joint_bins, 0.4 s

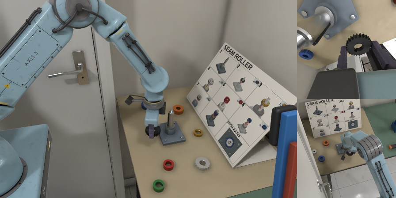R joints -19 44 -7 104 0 38 16, 559 123 73, 0 0 -100, -35 -94 0, 55. Torso joints 542. Base. Camera 384 -504 668, 20 78 -60, 97 -24 0

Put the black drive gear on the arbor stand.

132 122 134 127 117 135 108 160 128 128 128 128
